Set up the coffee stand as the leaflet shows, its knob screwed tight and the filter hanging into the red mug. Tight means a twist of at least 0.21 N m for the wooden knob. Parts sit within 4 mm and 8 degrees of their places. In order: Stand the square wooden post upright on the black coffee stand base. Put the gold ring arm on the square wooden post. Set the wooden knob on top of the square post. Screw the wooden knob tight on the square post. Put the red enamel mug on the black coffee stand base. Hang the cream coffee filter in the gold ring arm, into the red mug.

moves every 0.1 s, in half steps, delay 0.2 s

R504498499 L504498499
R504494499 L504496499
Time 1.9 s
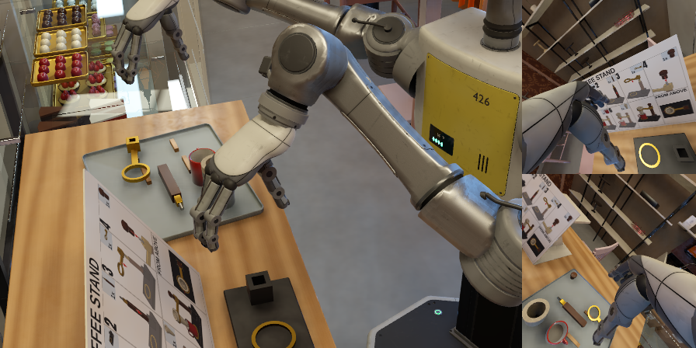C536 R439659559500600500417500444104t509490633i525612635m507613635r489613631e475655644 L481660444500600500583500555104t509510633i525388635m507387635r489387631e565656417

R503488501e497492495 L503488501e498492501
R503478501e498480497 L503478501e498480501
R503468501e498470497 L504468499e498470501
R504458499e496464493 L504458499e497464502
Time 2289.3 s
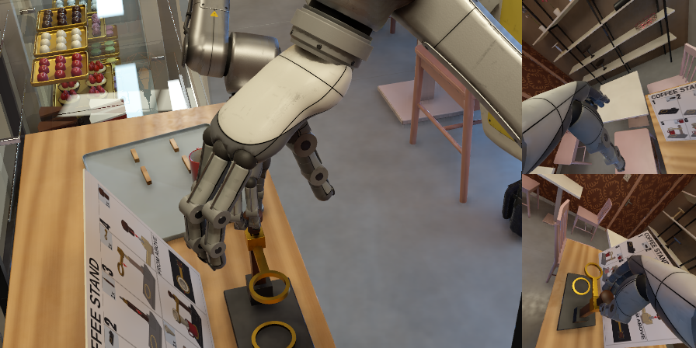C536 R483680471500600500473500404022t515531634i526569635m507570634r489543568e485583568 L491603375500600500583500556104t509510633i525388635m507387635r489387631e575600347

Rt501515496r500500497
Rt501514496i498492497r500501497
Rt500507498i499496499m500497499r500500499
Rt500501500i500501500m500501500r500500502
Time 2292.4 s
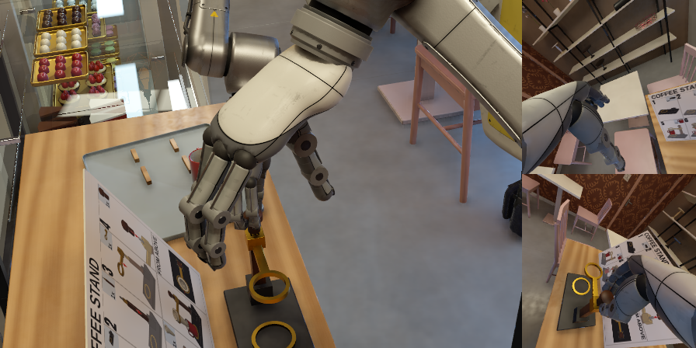C536 R483680471500600500473500404023t515530634i526569635m507569635r489544564e485583568 L491603374500600500583500556104t509510633i525388635m507387635r489387631e575600347

Rt500499500i500501500
Rm500501500
Rt500499499i500501500
Ri500501500m500502500
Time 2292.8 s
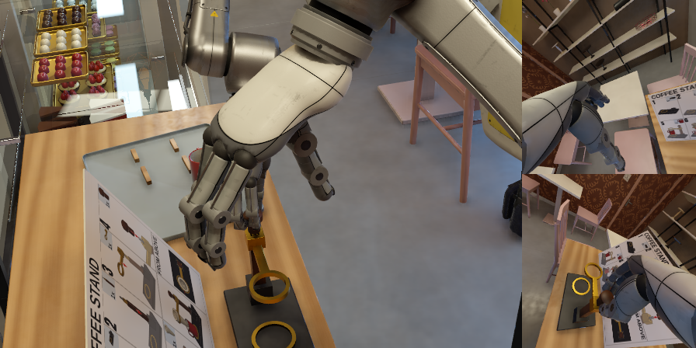C536 R483680471500600500473500404025t515529635i526570635m506570635r489544566e485583568 L491603374500600500583500556104t509510633i525388635m507387635r489387631e575600347

Rt499495500i500505500m500505500
Ri500506500m500505500r500500503
Rt499497500r500500504
Rr500500504
hold
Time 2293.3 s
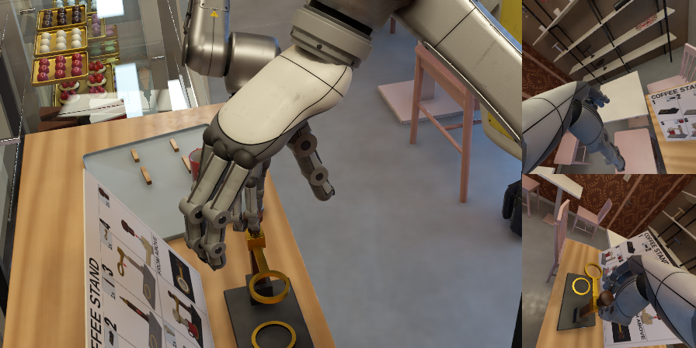C536 R483680471500600500473500404036t514524634i526576635m506576635r489544568e485583568 L491603374500600500583500556104t509510633i525388635m507387635r489387631e575600347

Rr500500502
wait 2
Rt500503500i500497500m500496500
Rt501504500i500496500m500495500
Ri500496500m500495500
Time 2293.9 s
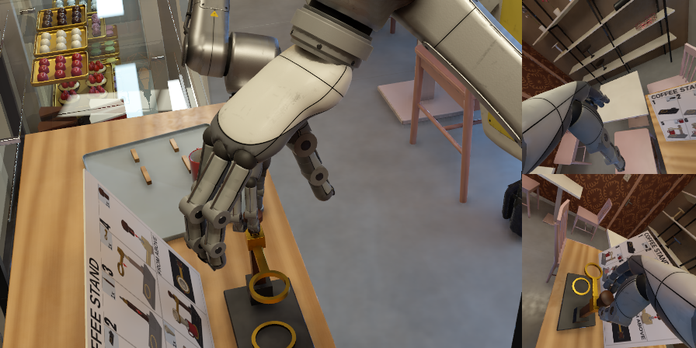C536 R483680471500600500473500404035t514525634i526576635m506576635r489544571e485583568 L491603374500600500583500556104t509510633i525388635m507387635r489387631e575600347

Rt501503500i500496500m500495500
Rt500503500i500496500
hold
Ri500499500m500498499
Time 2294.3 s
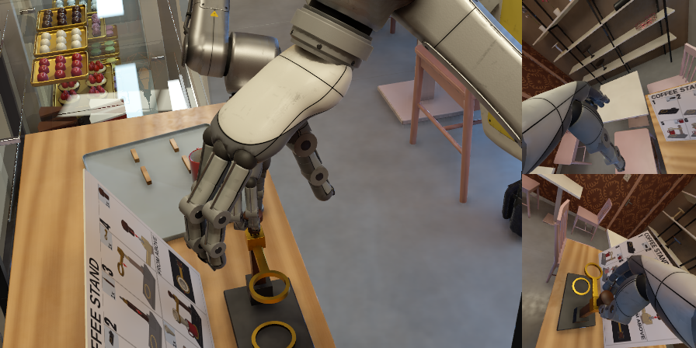C536 R483680471500600500473500404026t515529634i526571635m506570636r489544571e485583568 L491603374500600500583500556104t509510633i525388635m507387635r489387631e575600347

Rt501509498i499497499m500495498r500500497
Rt501516496i499494498m500492497
Rt501516496m500492497r500500497
Rt501516496i499493498m500491497r500500497
Rt500508498i499496499m500495498r500500499
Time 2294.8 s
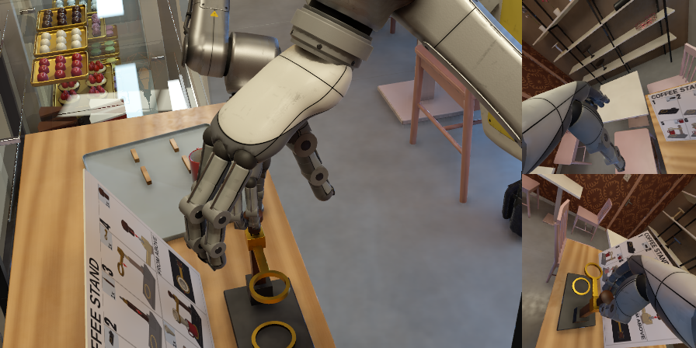C536 R483680471500600500473500404022t515531634i526569635m507569635r489544568e485583568 L491603375500600500583500556104t509510633i525388635m507387635r489387631e575600347

Rt500499500i499500500m499500500r500500501
Ri500501500m500501500r500500502
Rt500499500i500501500m500501500
Ri500501500m500501500
Rt500499500i500502500m500502500
Rt499496500i500504500m500505500
Rt499495500m500504500
Rt500497500i500503500m500504500r500500501
Ri500502500
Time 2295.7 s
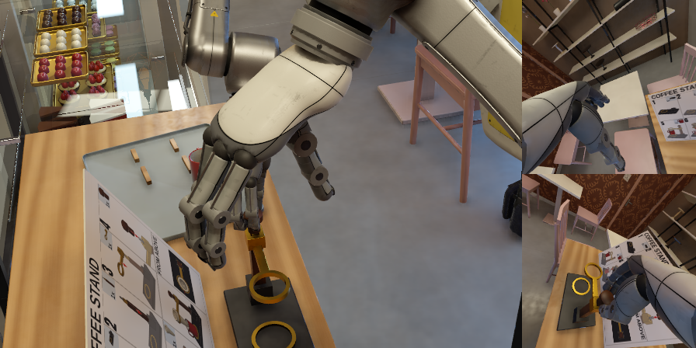C536 R483680471500600500473500404031t515527634i525573635m506574636r489544569e485583568 L491603374500600500583500556104t509510633i525388635m507387635r489387631e575600347

Ri500502500r500500502
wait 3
Rt501503500i500498500m501496499
Rt501505500i500496500m501494499
Rm500495500
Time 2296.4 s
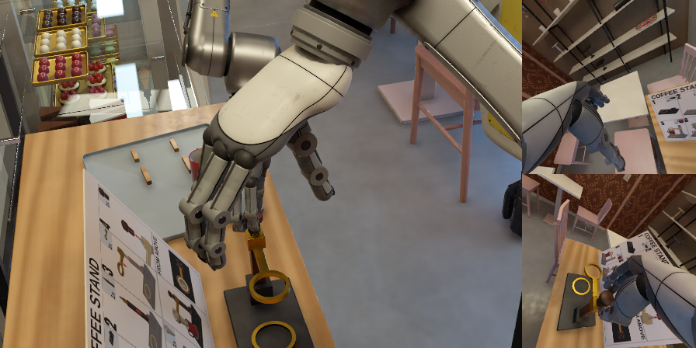C536 R483680471500600500473500404035t514525634i525576635m506576635r489544571e485583568 L491603374500600500583500556104t509510633i525388635m507387635r489387631e575600347

Rt501504500i500496500m500496500
Rt501503500i500496500
Ri500499500
Rt501509497i499497499m500495498r500500498
